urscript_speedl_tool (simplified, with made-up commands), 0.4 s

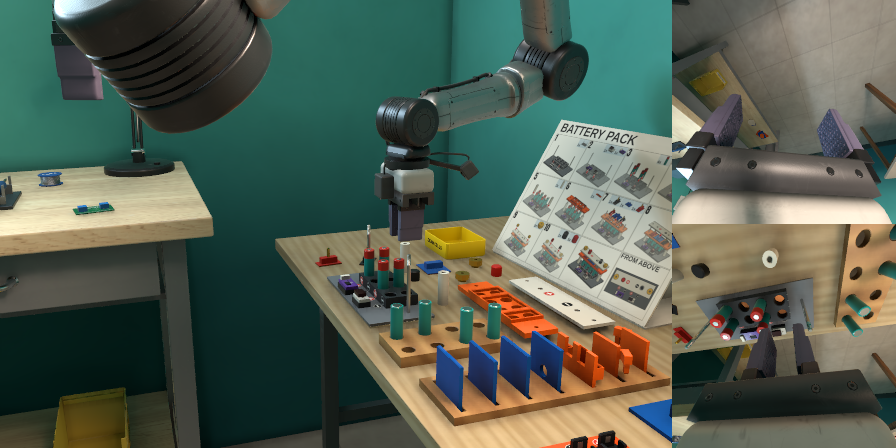R 107 302 1058, 0 100 0, 30 0 -95, 24. L -229 45 715, 0 100 0, -23 0 -97, 94. Base. Camera 439, 0 26 96, 100 1 0

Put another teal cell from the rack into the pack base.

right: speedl(in_tool([-0.040, 0.244, 0.032, 0.00, 0.00, 0.00]), a=5)
right: rq_move(165)
left: speedl(in_tool([0.000, 0.000, 0.000, 0.00, 0.00, 0.00]), a=5)
left: rq_move(0)
set_base([0.000, 0.000, 0.000])
